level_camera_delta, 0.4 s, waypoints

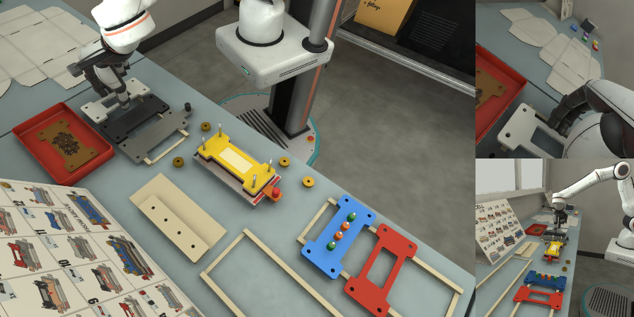R -313 525 563, -2 100 2, -75 -2 66, 49, tips 21 31 177, 34 101 178, 9 101 178, -14 58 82, -31 58 74. Base. Camera 561, 2 82 58, 100 -2 0

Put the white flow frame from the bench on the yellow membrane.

R500490500500498500486t501518497i499491499m500491498r499502497l500501498 B500500500
